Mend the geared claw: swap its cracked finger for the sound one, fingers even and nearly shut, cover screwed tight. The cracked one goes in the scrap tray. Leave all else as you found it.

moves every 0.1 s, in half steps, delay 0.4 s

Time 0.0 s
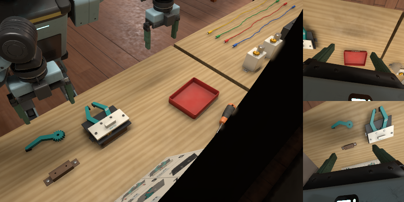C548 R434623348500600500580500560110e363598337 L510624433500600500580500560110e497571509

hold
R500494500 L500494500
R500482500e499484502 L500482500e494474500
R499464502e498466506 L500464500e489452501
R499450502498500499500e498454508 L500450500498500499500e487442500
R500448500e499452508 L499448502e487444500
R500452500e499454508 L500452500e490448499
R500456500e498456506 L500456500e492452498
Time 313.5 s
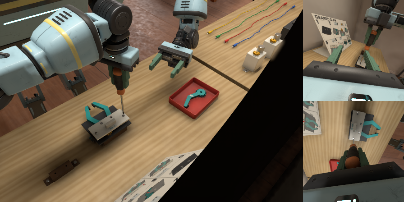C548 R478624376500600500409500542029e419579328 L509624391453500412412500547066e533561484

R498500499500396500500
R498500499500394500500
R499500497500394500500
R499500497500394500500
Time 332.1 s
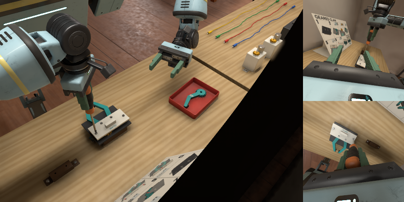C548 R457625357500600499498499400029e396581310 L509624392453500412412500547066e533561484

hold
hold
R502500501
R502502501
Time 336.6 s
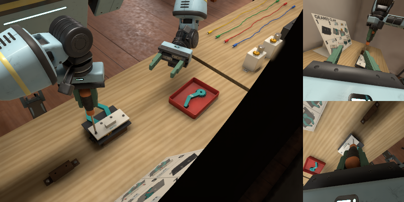C548 R457626357499600500401499488029e397580310 L509624392453500412412500547066e533561484

R503512499499536497500
R503512497501526498500
R503512497501516498500
hold
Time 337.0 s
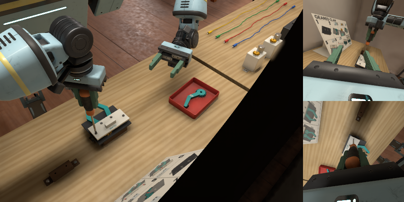C548 R457626357499600500402499520029e397580310 L509624392453500412412500547066e533561484

hold
R503506499
R503500499
R503496499
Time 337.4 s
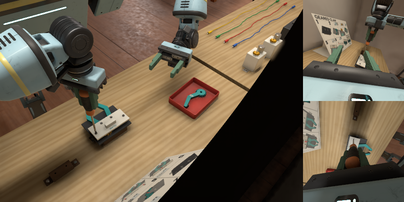C548 R457626357499600500406499534029e397580310 L509624392453500412412500547066e533561484

R503492499
R501488498
R500486500
R502484501
R502484501
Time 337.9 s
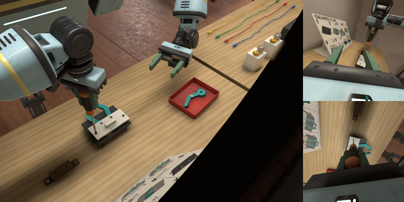C548 R457626357499600500406499535029e397580310 L509624392453500412412500547066e533561484

hold
hold
R502488501
R502490501
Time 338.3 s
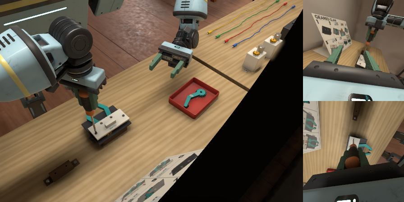C548 R457626357499600501406499535029e397580310 L509624391453500412412500547066e533561484

R502492501
R500494500
R502494501499498497500
R502496501499496497500
R502498501499494497500
R500506500499492502500
hold
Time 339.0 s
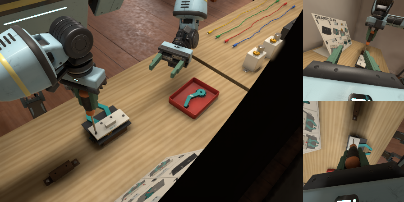C548 R457626357499600501406499535029e397580310 L509624391453500412412500547066e533561484

hold
R498500499500500500500
R498496499
R498494499
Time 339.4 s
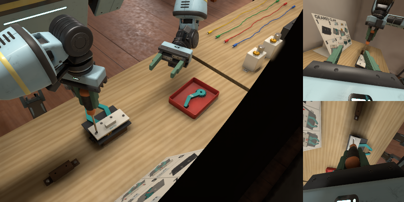C548 R458626357500600500405500531029e397579310 L509624392453500412412500547066e533561484

R499492502
R497490501
R498490499
hold
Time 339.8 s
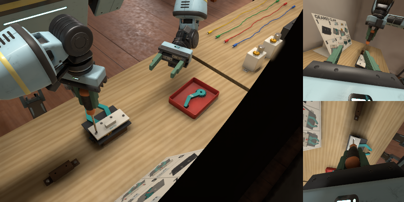C548 R458625357500600500405500531029e397579310 L509624391453500412412500547066e533561484

hold
hold
R502494501500496500500e505508497 L497500495
R503488499500490500500 L495502490500498500500
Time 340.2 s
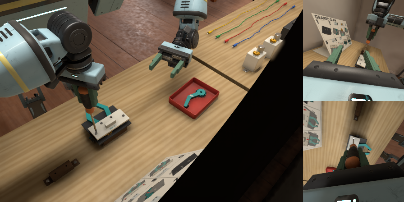C548 R457623357500600500405500531029e397578310 L509624392453500412412500547066e533561484

R504482495500486500500 L490502484500496500500
R508476494500480500500 L486496479
R511490491500474500500 L484504478500496500500
R521494488500470500500 L486504479500494500503
R525498489500468500500 L486502479
